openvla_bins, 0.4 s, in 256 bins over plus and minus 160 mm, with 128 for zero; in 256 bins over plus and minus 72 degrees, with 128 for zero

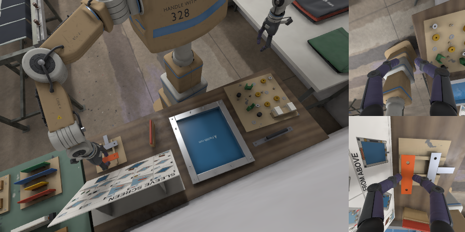R -304 194 774, 7 42 90, -37 -83 42, 21, tips 0 -19 145, 0 19 146. L 439 -360 871, 7 41 91, 11 90 -42, 34, tips 0 26 146, 0 -25 147. Base. Camera 836, -7 -41 -91

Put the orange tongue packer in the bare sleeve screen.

184 87 123 128 128 129 14 128 128 128 128 128 128 128 128 128 128 128 128 68 128 128 128 128 128 128 128 128 128
